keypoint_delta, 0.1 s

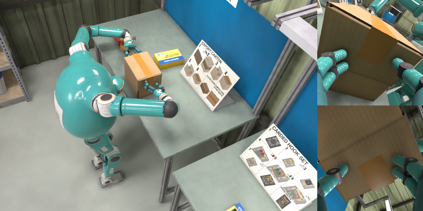R 37 1431 1321, -49 16 86, -82 -42 -39, 75, tips 0 -46 145, 12 45 147, -12 46 147. L -89 1430 1577, 36 14 -92, -82 -42 -38, 74, tips 0 46 146, 12 -46 147, -12 -45 146. Base. Camera 1571, 5 78 62, 100 -6 0

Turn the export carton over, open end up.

R497500506496498498503502502t500500500i500500500m500499500 L503500493495498499503502502t500500500i500501500m500499500 B500500500
